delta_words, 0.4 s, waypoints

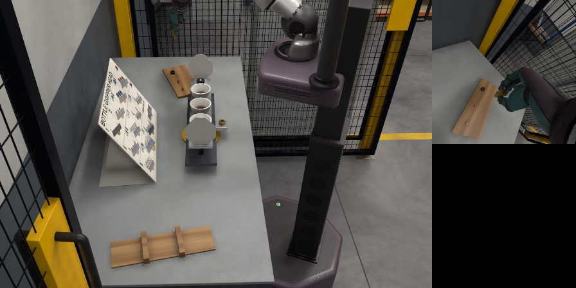R -171 776 1698, 0 100 0, -30 0 95, 8, tips 15 35 124, 23 60 125, 5 55 125, -10 43 56, -22 42 51. Base. Camera 1033, 0 63 77, 100 0 0

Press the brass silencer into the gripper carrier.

R right 30 up 55 near 67 cw 4 close 8t500522491i498486495m500489494r500500500l501499501 B500500500
